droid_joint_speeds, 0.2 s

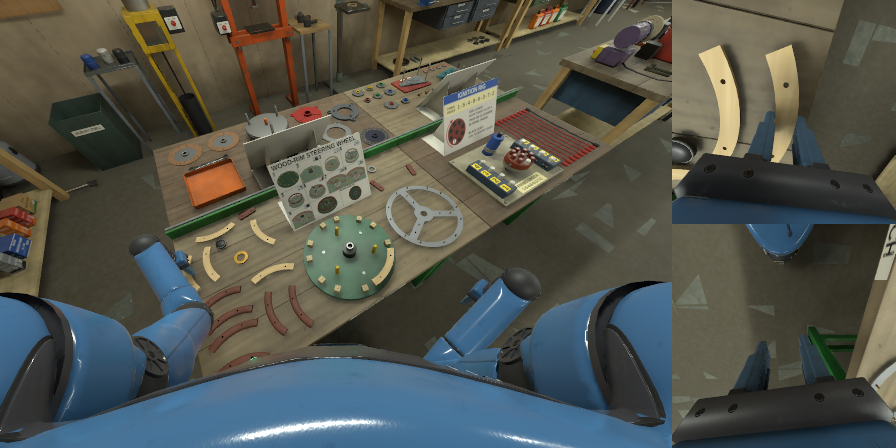R joints 50 -8 121 0 -113 0, 270 -441 102, 1 -1 -100, 77 64 0, 40. L joints 45 23 68 0 -91 -15, 427 564 23, 0 0 -100, -50 87 0, 26. Torso joints 789. Base. Camera 101 -1 848, 55 -1 -83, -2 -100 0

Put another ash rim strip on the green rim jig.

[-0.01, 0.00, 0.00, 0.00, 0.00, 0.00, 0.57, -0.01, -0.03, 0.46, 0.00, -0.44, 0.01, 1.00, 0.000, 0.000, 0.000, 0.00]
